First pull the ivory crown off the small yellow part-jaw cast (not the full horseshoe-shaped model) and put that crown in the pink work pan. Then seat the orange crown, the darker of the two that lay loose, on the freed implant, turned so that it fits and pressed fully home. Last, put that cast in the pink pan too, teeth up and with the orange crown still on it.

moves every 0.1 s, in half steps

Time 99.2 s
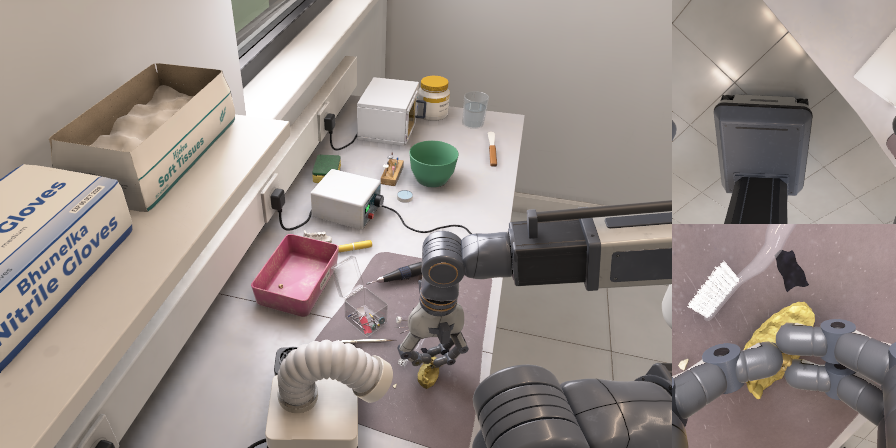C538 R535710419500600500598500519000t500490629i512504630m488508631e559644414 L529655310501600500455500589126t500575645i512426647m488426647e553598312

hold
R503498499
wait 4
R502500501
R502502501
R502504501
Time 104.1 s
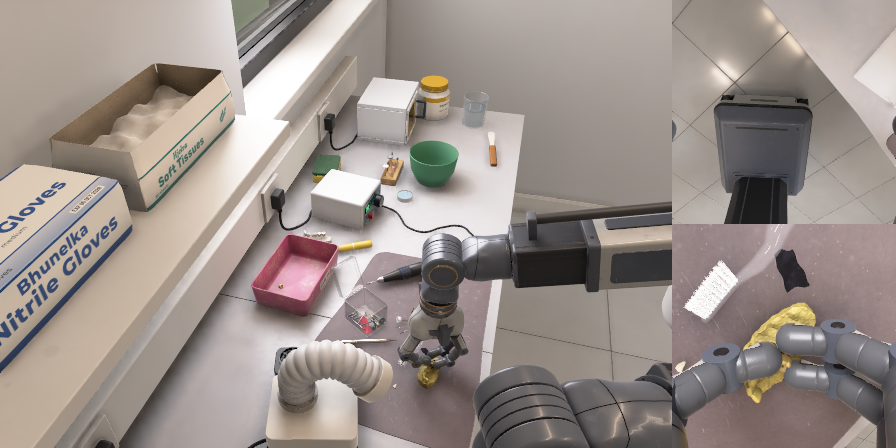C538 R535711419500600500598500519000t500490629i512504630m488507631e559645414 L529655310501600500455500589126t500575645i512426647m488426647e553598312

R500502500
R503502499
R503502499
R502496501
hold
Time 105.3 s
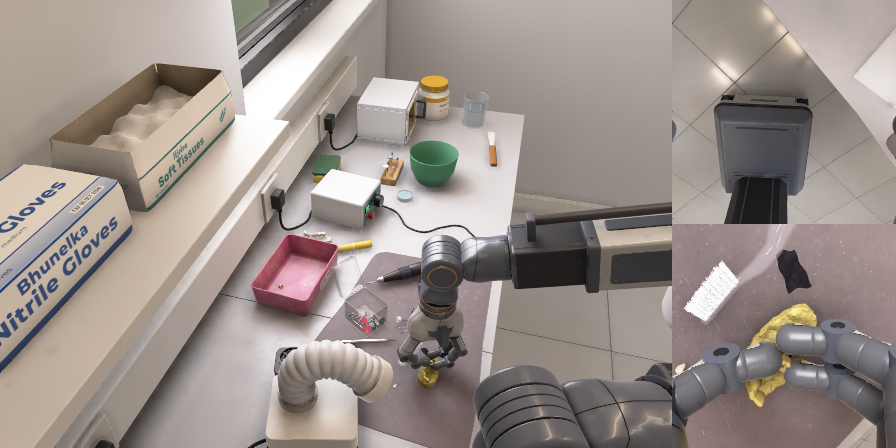C538 R535711419500600500598500519000t500490629i512504630m488507631e559646414 L529655310501600500455500589126t500575645i512426647m488426647e553598312

R502502501
R503498499
R503496499
hold
hold
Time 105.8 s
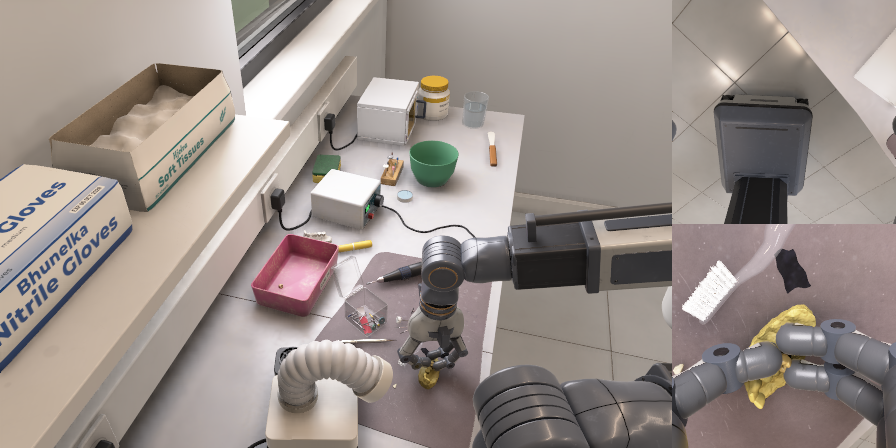C538 R535712419500600500598500519000t500490629i512504630m488507631e559646414 L529655310501600500455500589126t500575645i512426647m488426647e553598312

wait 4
Rm500498499
R503498499t500501500m500499500
Rt500499500i500501500m500501500
Rt500498500i500503500m500502500
Rt500496500i500504500m500504500
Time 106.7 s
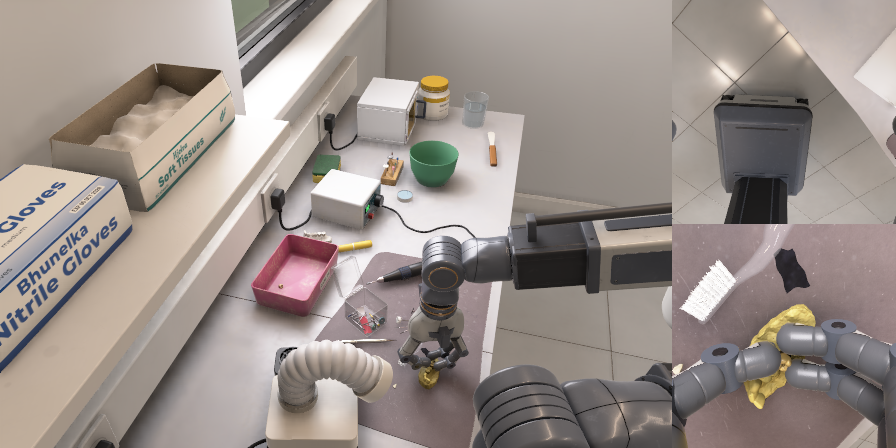C538 R535712419500600500598500519000t500489630i512505629m488508631e559646414 L529655310501600500455500589126t500575645i512426647m488426647e553598312

Rt500495500i500505500m500505500
hold
R502498501499500502500t500499500i500505501
hold
Ri500503501
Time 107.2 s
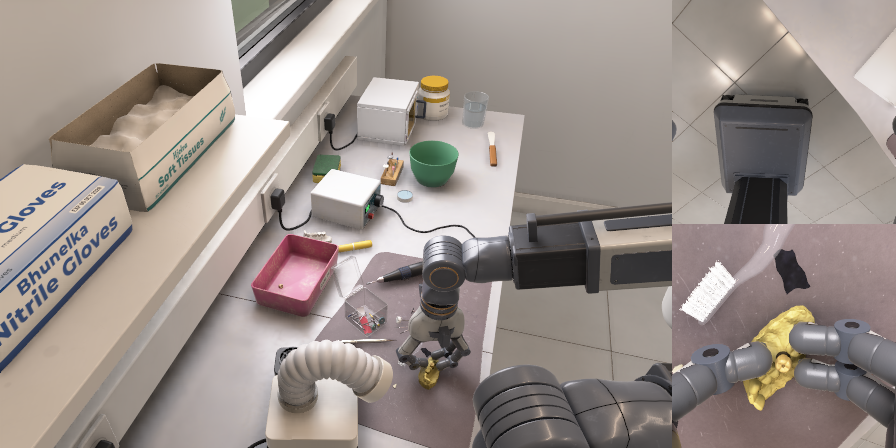C538 R535712419499600500598501519010t500485630i512512630m488513631e560646414 L529655310501600500455500589126t500575645i512426647m488426647e553598312

hold
R501492498
R501488498i500501500
R502486501
R502484501
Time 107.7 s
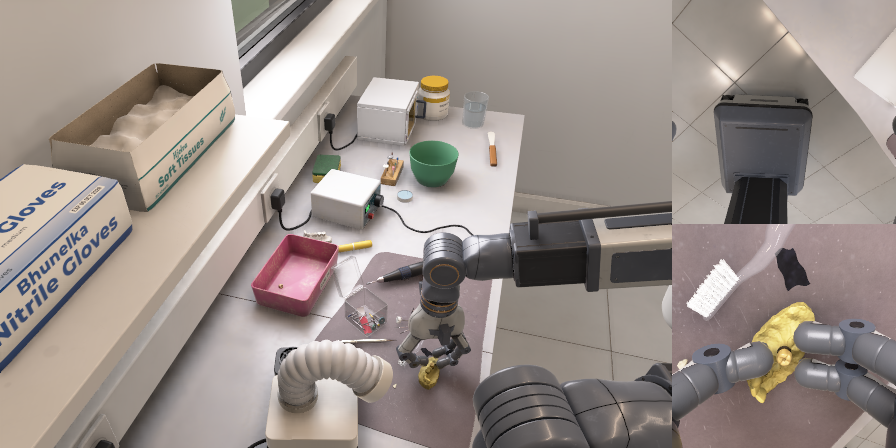C538 R535710419499600500598501519011t500485630i512513630m488513631e560645414 L529655310501600500455500589126t500575645i512426647m488426647e553598312

R496486503504504497500
R492488503509506495500
R487492505513508495500
R486496507515510496500
R491498505510508498500
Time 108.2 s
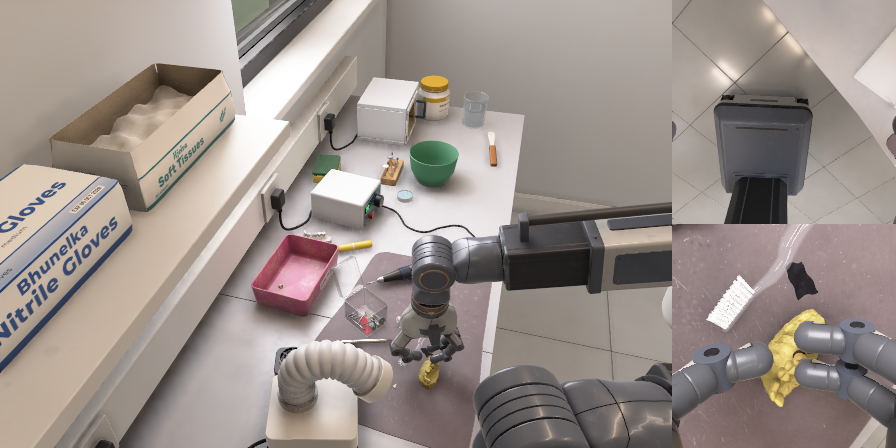C538 R532708420503600509599496512011t500485630i512513630m488513631e555643411 L529655310501600500455500589126t500575645i512426647m488426647e553598312

hold
R502496501
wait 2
R503500499
R503502499
R500504500
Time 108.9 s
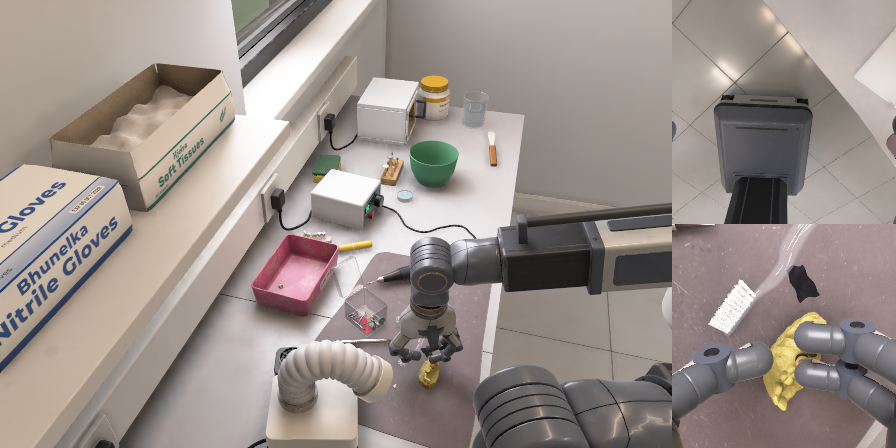C538 R532709421503599509599496511011t500485630i512513630m488513631e555644411 L529655310501600500455500589126t500575645i512426647m488426647e553598312

R500506500
R502506501
R503506499m500501500
R503506499
hold
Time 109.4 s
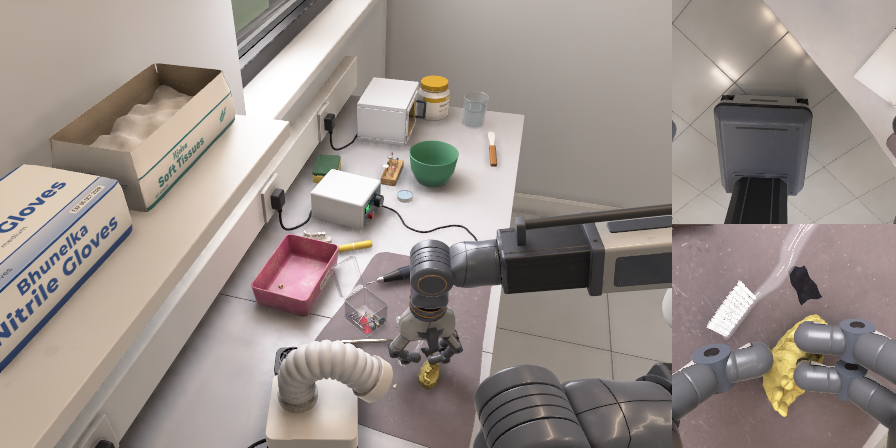C538 R532710421503600509599496511011t500485630i512513630m488512629e554645411 L529655310501600500455500589126t500575645i512426647m488426647e553598312

R500498500m500502503
hold
Rm500502503
hold
R503500499m500502503
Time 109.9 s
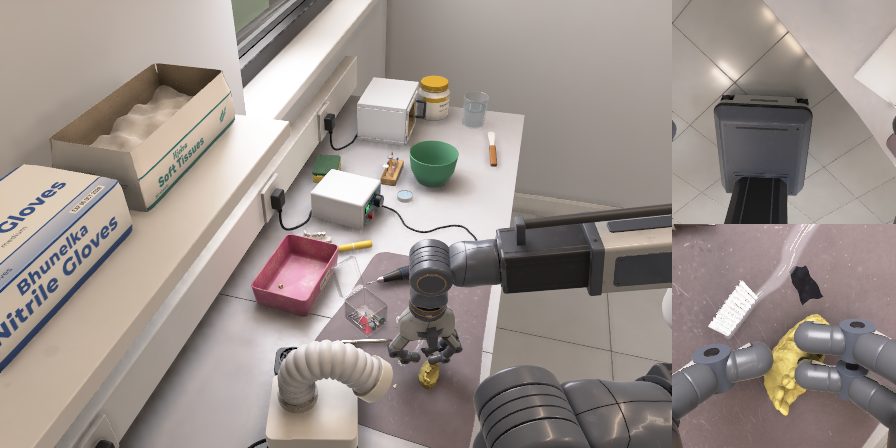C538 R532710421503600509599496511011t500485630i512513630m488513630e554645411 L529655310501600500455500589126t500575645i512426647m488426647e553598312

hold
R503498499t500499500m500503503
R503496499
R504494500
R512494497m500503502
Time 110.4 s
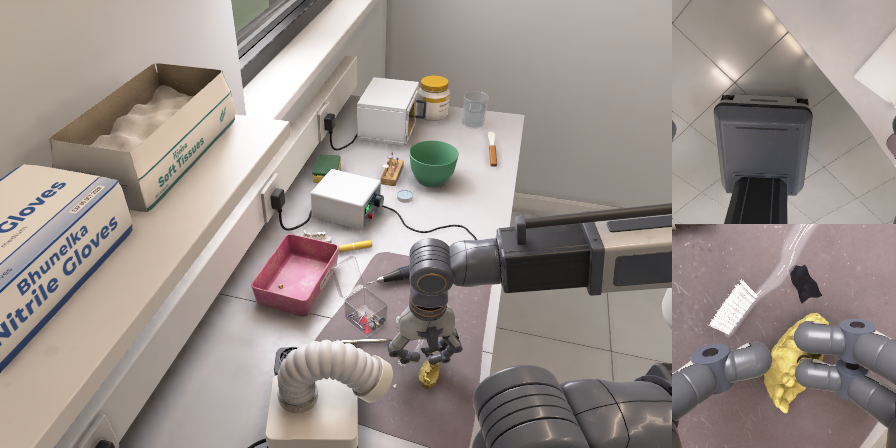C538 R532709420503600509599496511012t500485630i512513630m488514631e555644411 L529655310501600500455501589126t500575645i512426647m488426647e553598312

R518498495
R519502493
R515504496m500500499
R510504498m500499498
R504504500m500498498
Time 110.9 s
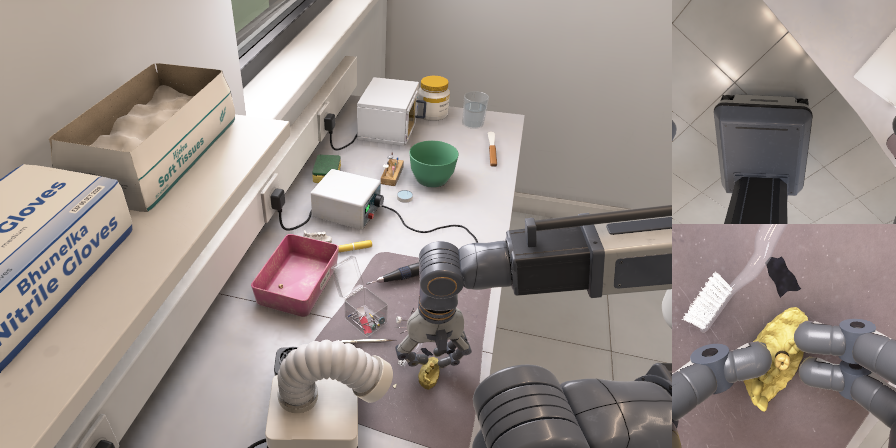C538 R536710419503599509599496511013t500485630i512513630m488515632e558645410 L529655310501600500455500589126t500575645i512426647m488426647e553598312

hold
hold
hold
R501502498
R501506498t500504500i500496500m500496500
R501504498t500505500i500495500m500495500
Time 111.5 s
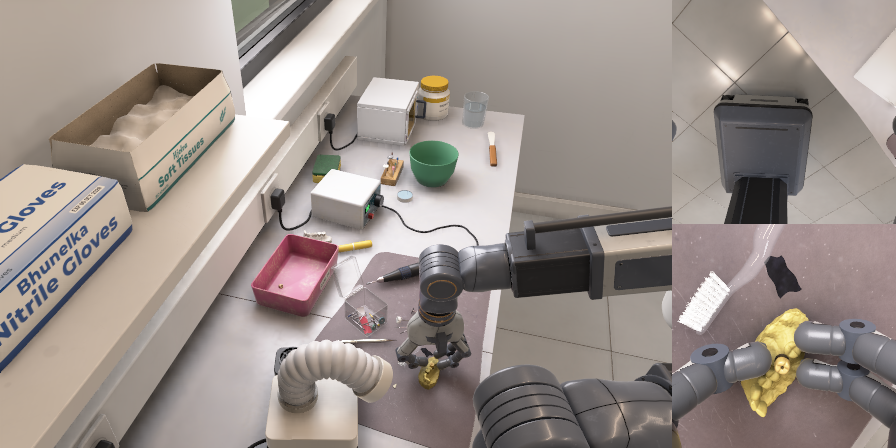C538 R535712419503599509599495511011t500485630i512513630m488513631e558646410 L529655310501600500455500589126t500575645i512426647m488426647e553598312

R503500499501500498500i500495500m500495500
R503498499t500504500i500495500m500495500
Rt500499500i500495500m500495500
R502496501t500500499i500500499m500499499
R504496500t500502498i500500499m500498498
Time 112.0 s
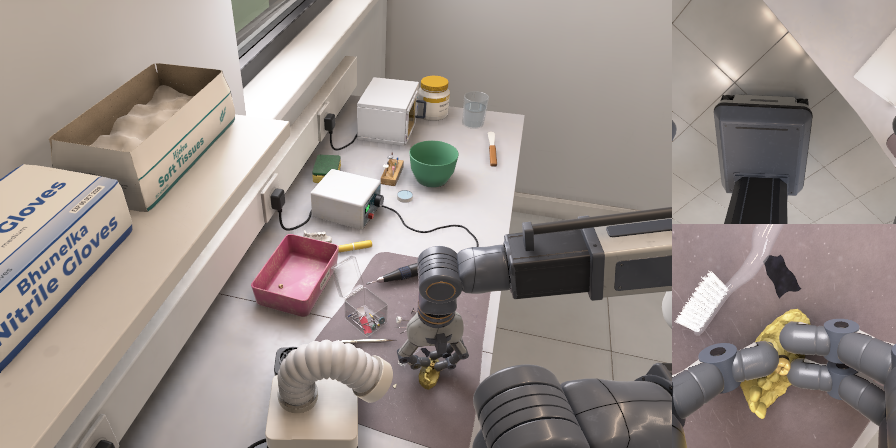C538 R536712419504599510599495511002t500488630i512506630m488508631e557646410 L529655310501600500455500589126t500575645i512426647m488426647e553598312

R510496502t500502498
R518496504t500502499i500499500
R523496507
R526496506
R526496506
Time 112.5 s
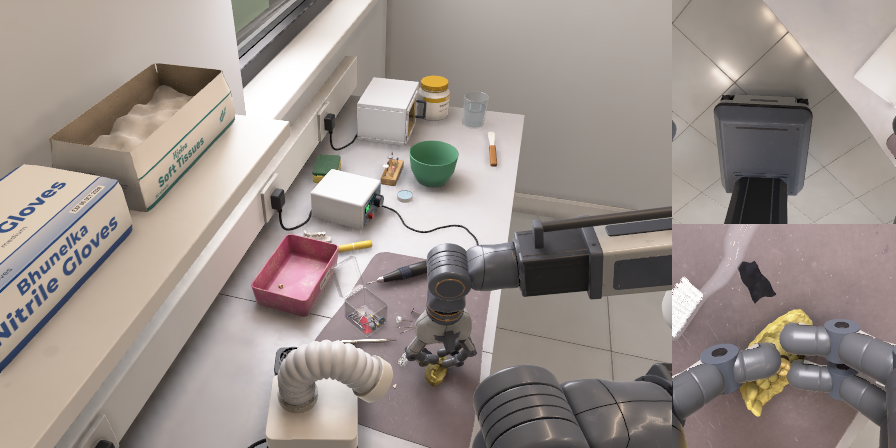C538 R540712420504599510599495511001t500490629i512506630m488509630e562646410 L529655310501600500455501589126t500575645i512426647m488426647e553598312

R522498506
R514500504t500501500
R508500502
hold
Rm500498500
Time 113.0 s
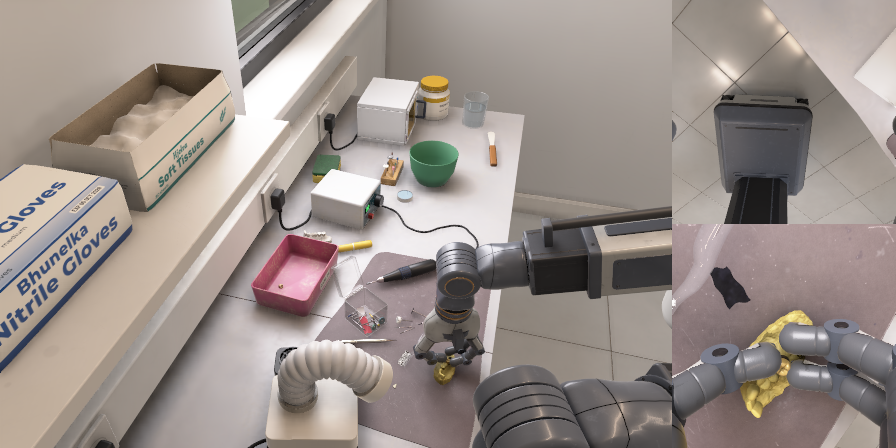C538 R543712421504599510599495511000t500490629i512506630m488508631e565646411 L529655310501600500455500589126t500575645i512426647m488426647e553598312

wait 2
Rm500499500
Rt500500499m500501500
Rt500498500i500502500m500502500
Rt500497500i500503500m500503500
Rt500496500i500505500m500504500
Rt500496500i500507500m500505500
hold
Ri500504501
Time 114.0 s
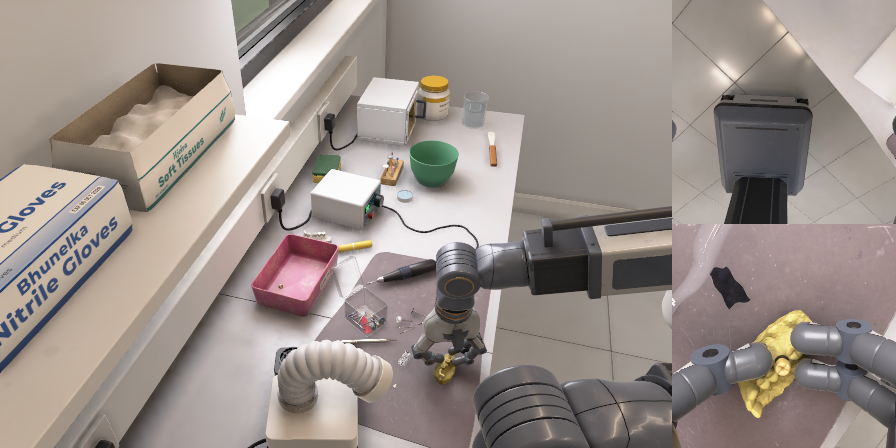C538 R543712421504599510599495511012t500485629i512513630m488514631e565646411 L529655310501600500455500589126t500575645i512426647m488426647e553598312

hold
hold
R500494500t500497501i500504500m500503500
R500486500
R502476501499498502500t500492501i500508500m500507500
R503470499499496502500t500486501i500514500m500515500
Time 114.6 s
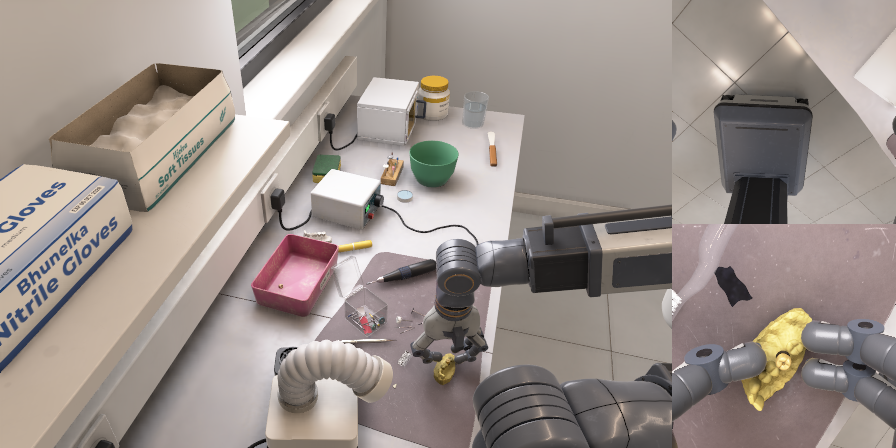C538 R543710421504599510599495512020t500481630i512518630m488518631e565644411 L529655310501600500455501589126t500575645i512426647m488426647e553598312

R501472498497484501500t500487501i500513500
R501482498494462499500
R501490498489444499500
R500496496489434499500
R500498496488430501500t500500499
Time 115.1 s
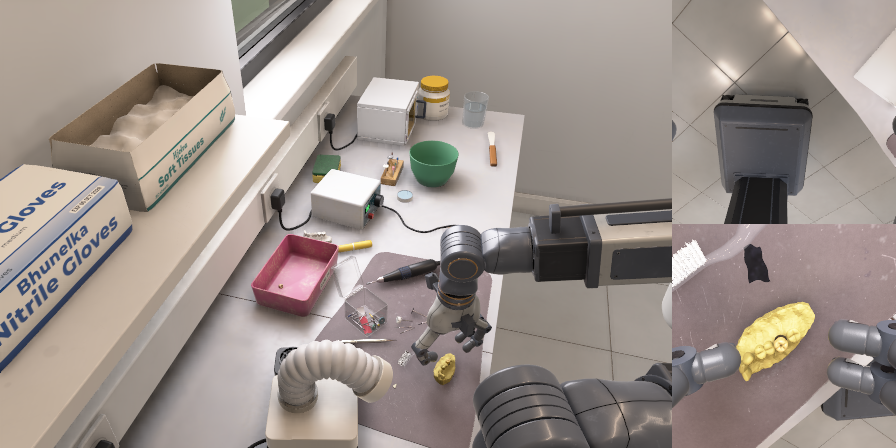C538 R542706421501600504588497547046t500468631i512531631m488531631e566641413 L529655310501600500455500589126t500575645i512426647m488426647e553598312

R500498496487428500500t500500499
R500496496488428503500
R500496496489428506500
R500498496490428507500
R500498496489428508500
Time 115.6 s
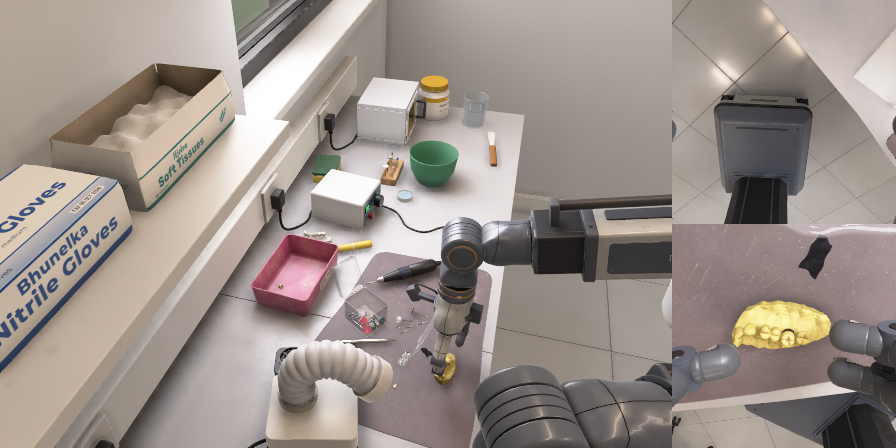C538 R542706419498600494541507591046t500468630i512531631m488531631e567641417 L529655310501600500455500589126t500575645i512426647m488426647e553598312

R500498496489430508500
R500498496490430511500
R500498496491428514500
R500498496491428514500
R500498496492430516500
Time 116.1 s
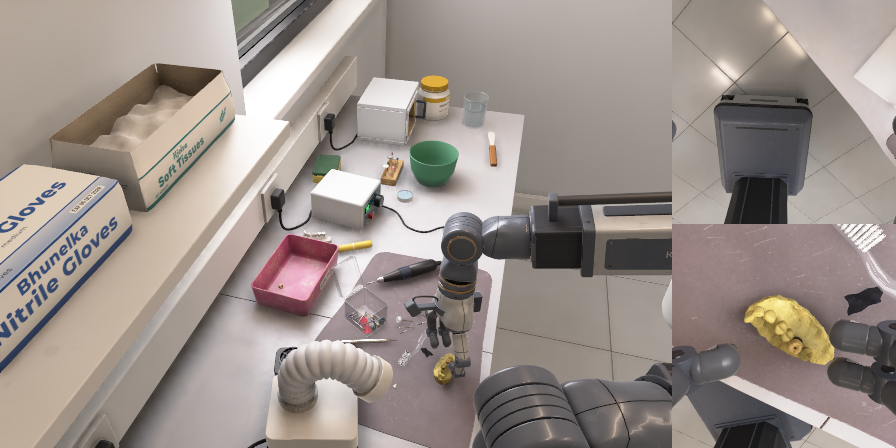C538 R541706418495598483476515596046t500468630i512531631m488531631e568642421 L529655310501600500455500589126t500575645i512426647m488426647e553598312

R500498496492430518500
R500498496492430518500
R500498496493430519500
R500498496494430522500
R500496496493432523500
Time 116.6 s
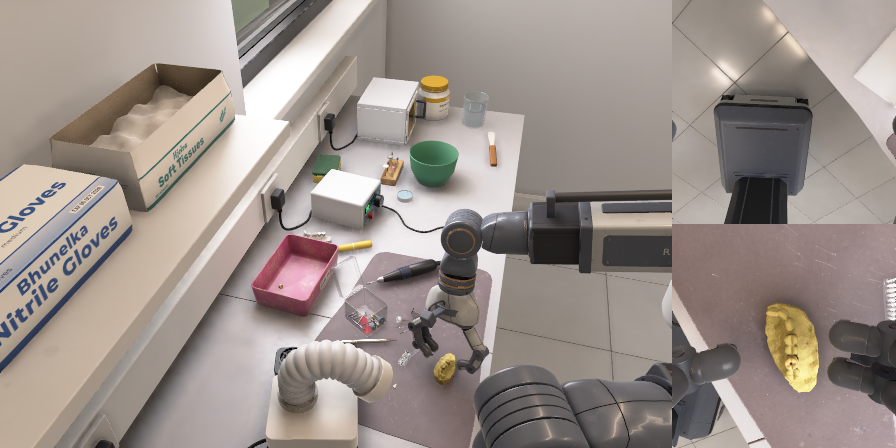C538 R541706416492596473422511561046t500468630i512531631m488531631e569643425 L529655310501600500455500589126t500575645i512426647m488426647e553598312

R500496496495432524500
R500496496495432524500
R500498496495438524500
R501498498495450520500
R501496498497466512500
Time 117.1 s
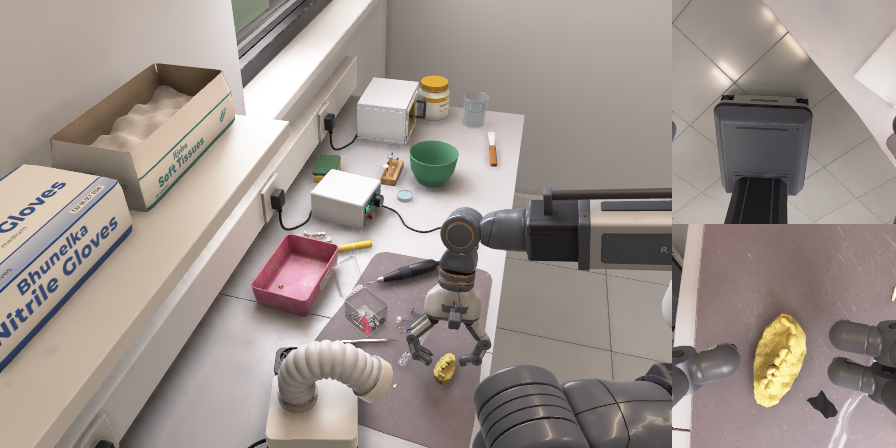C538 R540706415490593463401493510046t500468630i512531631m488531631e569645429 L529655310501600500455500589126t500575645i512426647m488426647e553598312

R501496498497484505500
hold
hold
R504502502502508501500
R505508504502516501500
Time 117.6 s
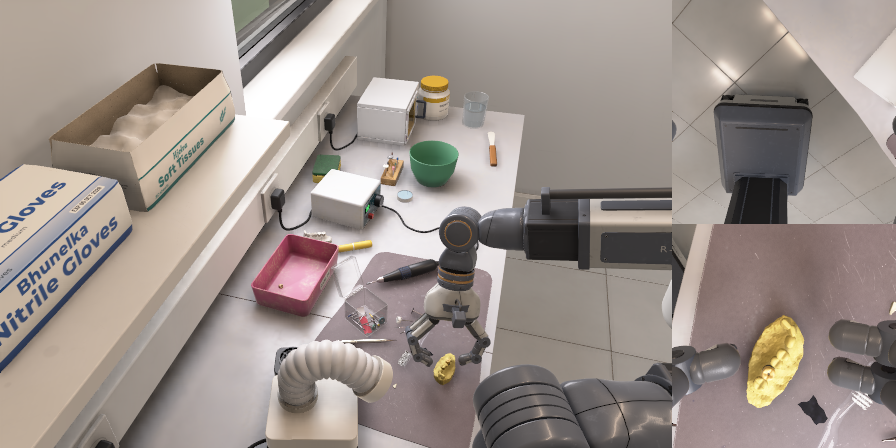C538 R540706415489592462401491505046t500468630i512531631m488531631e569645429 L529655310501600500455501589126t500575645i512426647m488426647e553598312

R506514505500524500500
R506518505500526500500
R505520504500518500500
R504518502500510500500
R502516501
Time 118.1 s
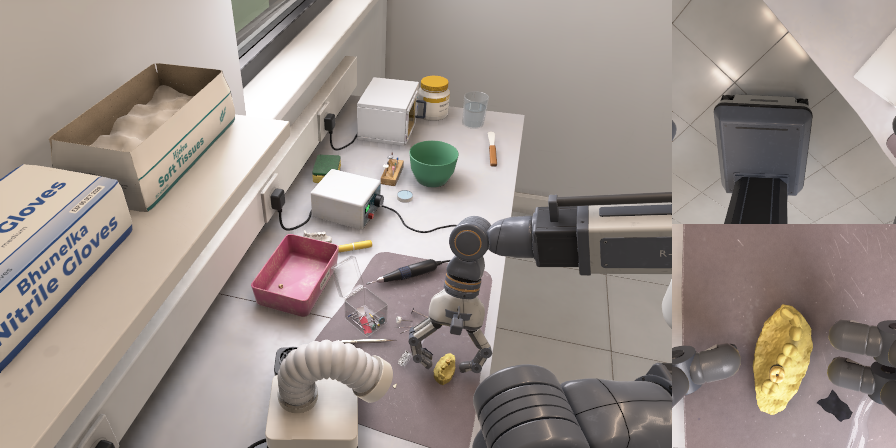C538 R541711416484592464403491521046t500468630i512531631m488531631e573649429 L529655310501600500455500589126t500575645i512426647m488426647e553598312

R503512499
hold
hold
hold
R500500500
R500504500
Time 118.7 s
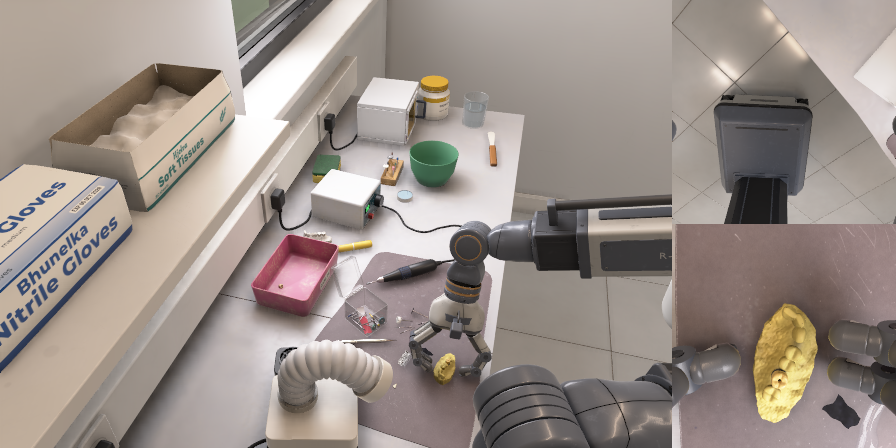C538 R541713416483592465403491522046t500468630i512531631m488531631e573651429 L529655310501600500455500589126t500575645i512426647m488426647e553598312

R502508501
R503510499
R502496501
hold
Rm500499500
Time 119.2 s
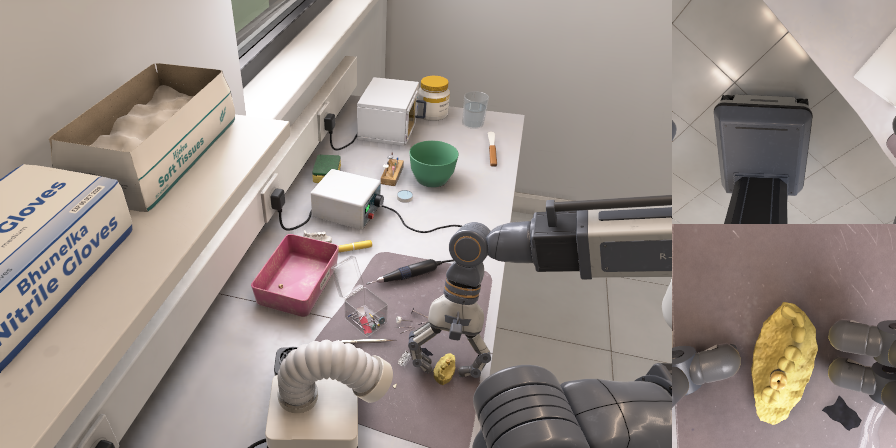C538 R541714417484592465403491522047t500468629i512531631m488532631e573651429 L529656310501600500455501589126t500575645i512426647m488426647e553598312

R501498498
hold
hold
Rt500505500i500497500m500497500
Rt500507500i500489500m500489500
hold
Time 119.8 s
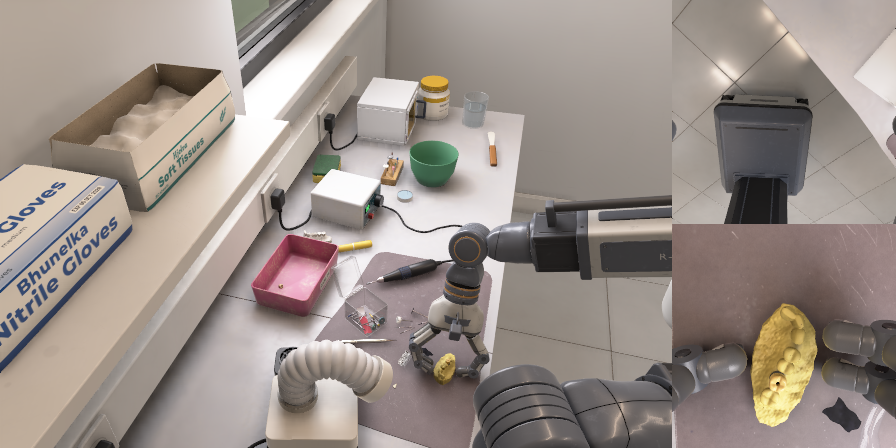C538 R541714416484592465403491522036t500473630i512526631m488526631e573651429 L529655310501600500455500589126t500575645i512426647m488426647e553598312

Rt500504500i500495500m500495500
Ri500496500m500496500
Rt500498500i500499500m500499500
Rt500499499i500497499m500498499
Rt500502498i500496498m500497499
Rt500504498m500496498
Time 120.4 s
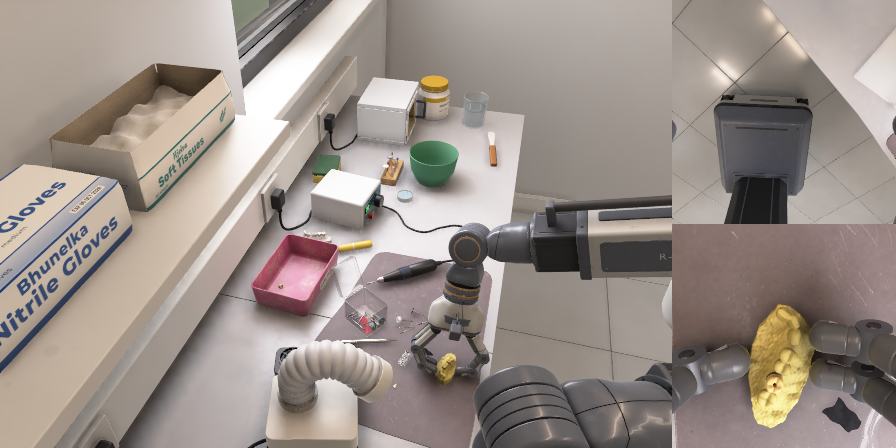C538 R541714416484592465403491522030t500474629i512521630m488521630e573651429 L529655310501600500455501589126t500575645i512426647m488426647e553598312

Rt500506499i500495499m500495499
Rt500505499i500494499
R503492499t500503500i500495499m500497500
R503486499t500503499m500497499
R502474501i500496498
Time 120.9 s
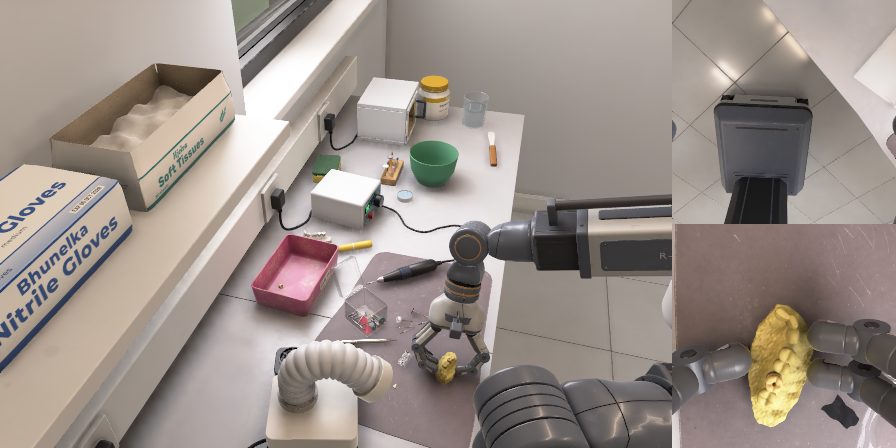C538 R541713416484592465403491522029t500474630i512520631m488520630e573650429 L529655310501600500455501589126t500575645i512426647m488426647e553598312

R502466501
R502474501
R503488499
hold
hold
R492484507502506501500
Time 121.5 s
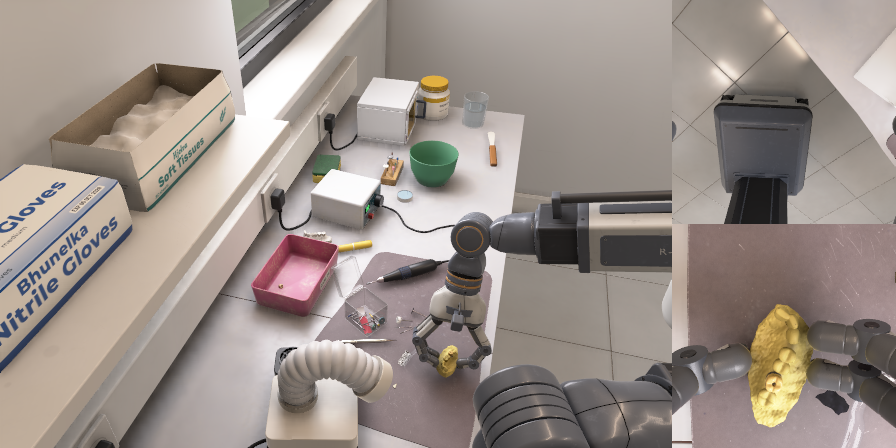C538 R541709416484592465403491522029t500474629i512520631m488520630e574647429 L529655310501600500455501589126t500575645i512426647m488426647e553598312

R482468516503512499500
R469446528503520499500
R461432537504526497500
R455422541505530498500
R452420542505532498500
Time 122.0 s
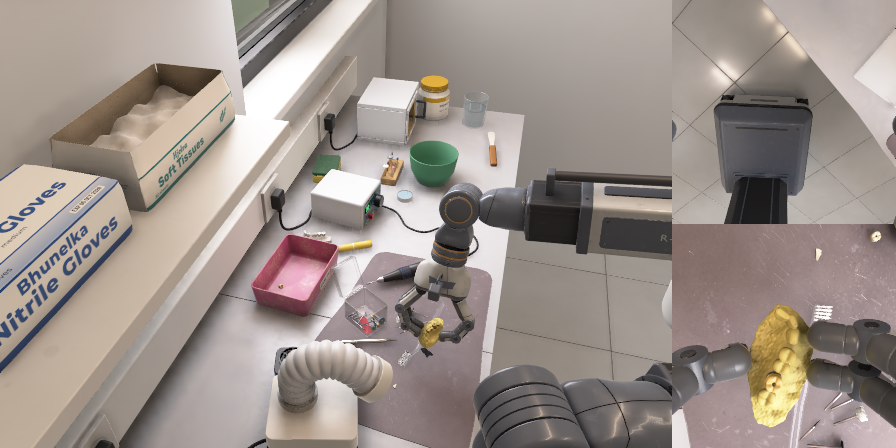C538 R532695424479593471409492540029t500474629i512520631m488520630e568636432 L529655310501600500455501589126t500575645i512426647m488426647e553598312

R451424543505534498500
R448430546504534500500
R441442552504538500500
R435456558504542502500
R431468563505546504500
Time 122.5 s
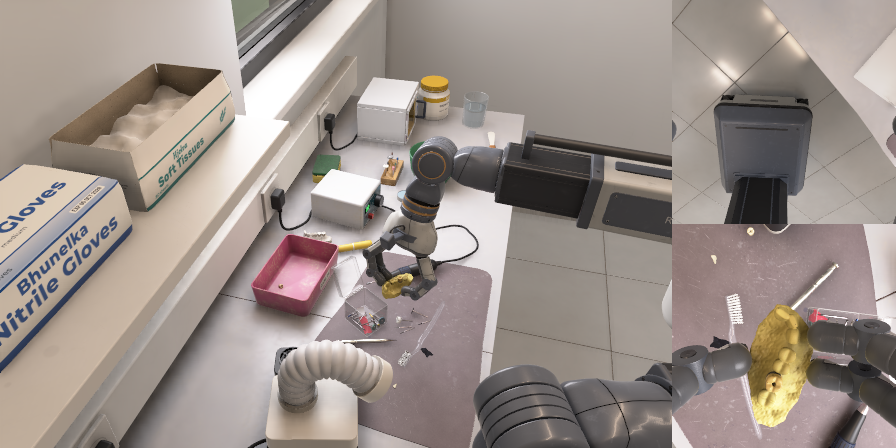C538 R517679438473595483427491567029t500474629i512520631m488519630e556622438 L529655310501600500455500589126t500575645i512426647m488426647e553598312

R430476564505548504500
R428486564504548506500t500504499m500497499
R428492564503548508500t500505498i500495497m500496498
R432496561502548510500
R435498558501548512500
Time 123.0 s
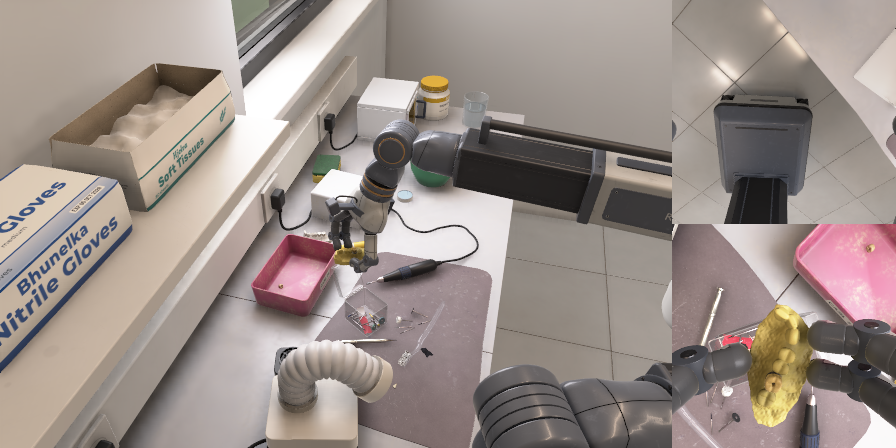C538 R497676455464593499463487592029t500474630i512520631m488519630e542621445 L529655310501600500455501589126t500575645i512426647m488426647e553598312

R440500553500550515500i500495498
R443502551499550517500
R447504548499548517500
R447506548497546516500
R448522544499536513500
